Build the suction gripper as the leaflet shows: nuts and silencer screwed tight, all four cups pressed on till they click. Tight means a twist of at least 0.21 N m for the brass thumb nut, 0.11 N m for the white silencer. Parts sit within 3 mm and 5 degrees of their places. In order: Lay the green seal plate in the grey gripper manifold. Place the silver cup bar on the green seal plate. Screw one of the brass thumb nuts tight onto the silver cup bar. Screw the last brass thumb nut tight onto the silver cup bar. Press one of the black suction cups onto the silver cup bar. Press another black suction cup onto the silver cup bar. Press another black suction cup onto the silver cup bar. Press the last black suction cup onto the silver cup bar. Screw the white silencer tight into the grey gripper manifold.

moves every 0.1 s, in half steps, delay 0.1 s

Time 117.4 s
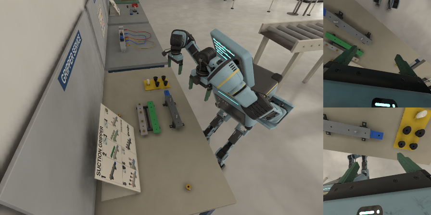C545 R525662504500600500444500583110e551633571 L550645417500600500556500417110e603626374

hold
R500502500 L500502500
Re499496502 Le501498496
Re497492503 Le500492494
Re497488505 Le500488492
Re497486505 L498504499e501486490
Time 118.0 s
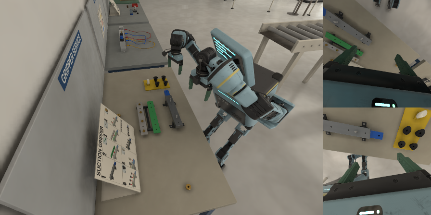C545 R525662504500600500444500583110e551632572 L550645417500600500556500417110e604624373

R500502500e496482507 Le503484488
Re496480507 Le504480486
Re498476508 Le504478486
Re498474508 Le505476489
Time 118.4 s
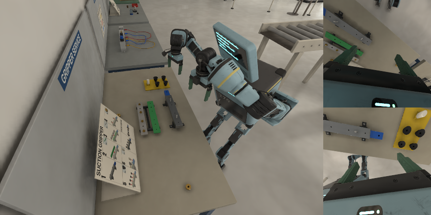C545 R525662504500600500444500583110e550627573 L550645417500600500556500417110e604620370

R500502500e498474508 Le504476491
Re500472506 Le506476493
Re501472504 L500500500e508478494
Re501474504 Le505480495
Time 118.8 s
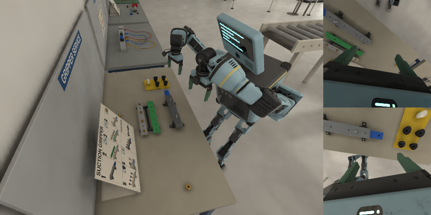C545 R525662504500600500444500583110e550621575 L550646416500600500556500417110e605615369

R500498500e501478504 L502498501e507482498
Re501482502 L500498500e506486502
R500498500 L500498500
hold
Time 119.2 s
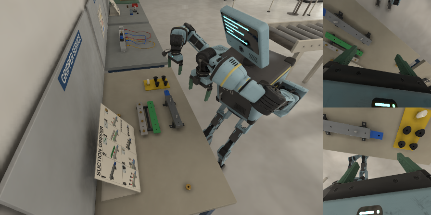C545 R525662503500600500444500583110e551618575 L550645417500600500556500417110e606612368

hold
hold
L500498500
hold
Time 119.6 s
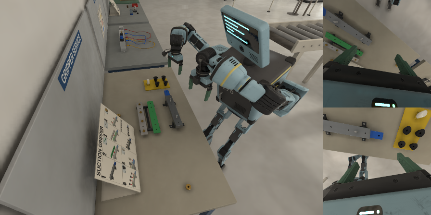C545 R525662503500600500444500583110e551618575 L550645417500600500556500417110e606612368

Re504492501
Re513476499
Re524458496
Re529452493
Re532448490
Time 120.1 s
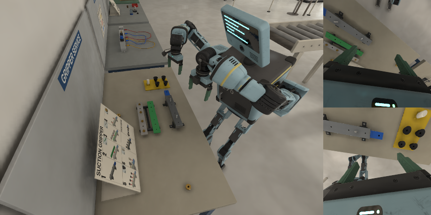C545 R525662503500600500444500583110e555610574 L550645417500600500556500417110e606612368

Re533446486
Re533446484
R501506513500506500460e533464494 L511504490e512494487
R504522540500518500460e534500521 L533514467e536488460
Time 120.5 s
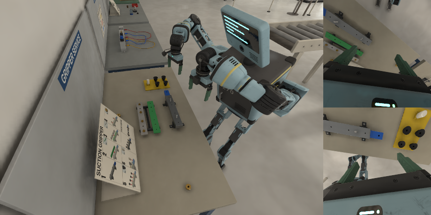C545 R525662505500600500445500584109e562600572 L551646416500600500556500417110e607611367

R507538566500528500460e542524544 L554524446e554496436
R508548585500536500474e559526551 L569528434e566510422
R509554598500540500500e576514543 L578532424e574522416
R511558606502544501500e586500533 L585536413e585530415
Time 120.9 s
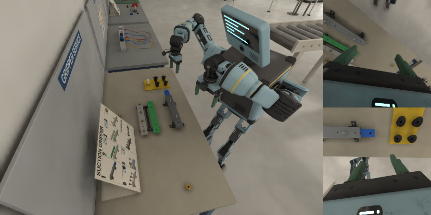C545 R526671519500600499464501593068e574605581 L562651404499600500556500417110e621613352

R507562599502548501500e570494518 L588536410e596534420
R489570563502548501500e518496503 L590538410e602536428
R472570513502548501500e461504492 L590538410e610538438
R458550447502548501500 L588538410
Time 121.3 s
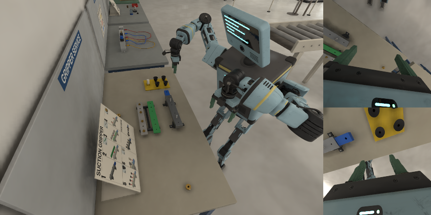C545 R525686535500600500502500600068e579605583 L583660383499600500556501417110e642621335

R455530405502546501500 L583538412
R462518403500540500500 L572534424
R468510419500534500500e417536470 L560526439
R470510428499530502500e425528463 L555522448
